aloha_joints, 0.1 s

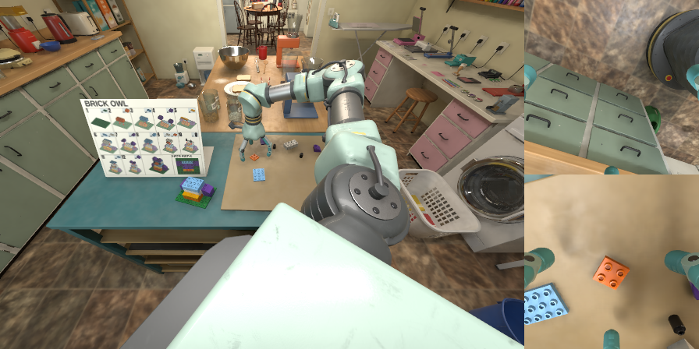R joints 102 73 -121 93 -111 83 -87, 433 -505 911, 0 0 -100, -15 -99 0, 111, tips 0 -66 147, 53 31 146, -55 32 147. L joints 104 80 -85 117 -128 133 -101, 359 428 1095, 0 0 -100, 0 -100 0, 142, tips 0 82 147, 71 -41 147, -71 -41 147. Torso joints 404. Base. Head -54 50. Camera 70 -62 1435, 38 -52 -77, -81 -59 0
[1.815, 1.399, -1.485, 2.046, -2.239, 2.328, -1.755, 1.00, 0.000, 0.082, 0.147, 0.071, -0.041, 0.147, -0.071, -0.041, 0.147, 1.774, 1.275, -2.104, 1.616, -1.944, 1.457, -1.527, 0.78, 0.000, -0.066, 0.147, 0.053, 0.031, 0.146, -0.055, 0.032, 0.147, 0.404, 0.000, 0.000, 0.000, -0.941, 0.873]

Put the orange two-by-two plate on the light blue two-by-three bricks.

[1.815, 1.400, -1.485, 2.046, -2.239, 2.328, -1.755, 1.00, 0.000, 0.082, 0.147, 0.071, -0.041, 0.147, -0.071, -0.041, 0.147, 1.759, 1.273, -2.103, 1.609, -1.939, 1.439, -1.523, 0.65, 0.000, -0.059, 0.147, 0.042, 0.024, 0.146, -0.045, 0.026, 0.147, 0.404, 0.000, 0.000, 0.000, -0.941, 0.873]
